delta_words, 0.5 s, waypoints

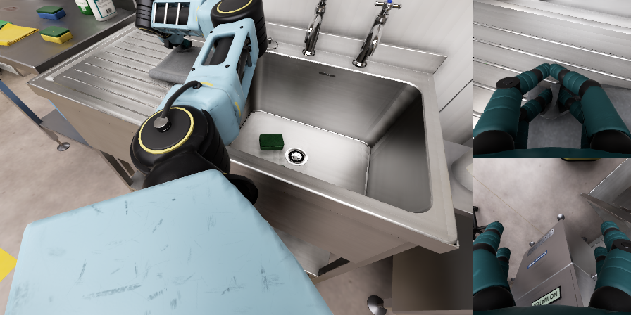R 427 269 -177, 0 100 0, -34 0 94, 112, tips 19 -66 131, 19 66 131, -19 66 131, -19 -66 131. L -198 354 786, 12 61 79, 99 0 -15, 0, tips 19 3 132, 19 -7 133, -19 -5 132, -19 13 131. Camera 1302, 0 80 59, 100 0 0

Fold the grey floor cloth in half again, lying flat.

R right 0 tipaway 0t500500500i500500500m500500500r500500500 L left 4 down 3 near 4 tipaway 11 ccw 4 tipright 1t500485492i500524486m500521487r500480490
